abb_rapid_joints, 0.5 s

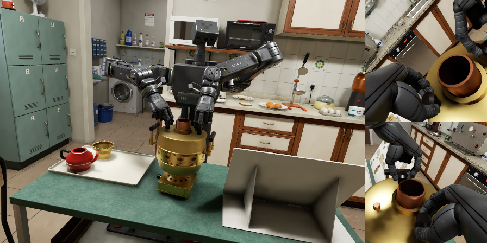R joints 100 42 -97 94 108 -47 19, 554 -61 279, -23 30 -93, 80 59 0, 20, tips 12 23 104, 20 55 105, 5 56 104, -8 36 47, -18 35 42. L joints 125 24 -125 102 80 -52 76, 567 61 278, 0 1 -100, -99 11 1, 18, tips 16 -23 104, 20 -54 105, 5 -55 105, -8 -34 53, -17 -33 47. Torso joints 703. Base. Camera 1371 96 532, -95 -12 -29, -15 99 8
T_ROB_R: MoveAbsJ [99.9,41.6,-97.3,93.9,107.7,-47.4,18.5], vmax, fine, tool0;
T_ROB_R: g_MoveTo 19.8;
T_ROB_R: Set_thumb [12.1,23.0,104.1];
T_ROB_R: Set_index [19.7,54.9,104.7];
T_ROB_R: Set_middle [4.6,55.9,104.2];
T_ROB_R: Set_ring [-8.2,35.8,46.8];
T_ROB_R: Set_little [-18.4,34.9,42.3];
T_ROB_L: MoveAbsJ [125.0,23.7,-125.2,101.7,80.3,-52.3,76.2], vmax, fine, tool0;
T_ROB_L: g_MoveTo 18.4;
T_ROB_L: Set_thumb [15.6,-23.3,104.4];
T_ROB_L: Set_index [19.9,-53.6,105.1];
T_ROB_L: Set_middle [5.1,-55.0,105.0];
T_ROB_L: Set_ring [-7.9,-33.5,52.6];
T_ROB_L: Set_little [-17.1,-32.8,47.4];
Set_torso [703.0];
Set_base [0.0,0.0,0.0];

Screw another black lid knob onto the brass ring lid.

T_ROB_R: MoveAbsJ [99.9,41.6,-97.4,93.9,107.7,-47.4,18.6], vmax, fine, tool0;
T_ROB_R: g_MoveTo 5.1;
T_ROB_R: Set_thumb [13.1,37.9,99.8];
T_ROB_R: Set_index [18.7,48.5,102.9];
T_ROB_R: Set_middle [5.2,48.3,102.2];
T_ROB_R: Set_ring [-8.2,35.9,46.6];
T_ROB_R: Set_little [-18.1,35.0,42.3];
T_ROB_L: MoveAbsJ [124.3,25.7,-124.5,101.9,80.9,-49.2,69.6], vmax, fine, tool0;
T_ROB_L: g_MoveTo 3.8;
T_ROB_L: Set_thumb [13.1,-45.6,95.2];
T_ROB_L: Set_index [18.1,-42.5,101.2];
T_ROB_L: Set_middle [5.0,-43.9,100.5];
T_ROB_L: Set_ring [-7.8,-33.5,49.8];
T_ROB_L: Set_little [-17.3,-32.8,44.0];
Set_base [0.0,0.1,0.0];
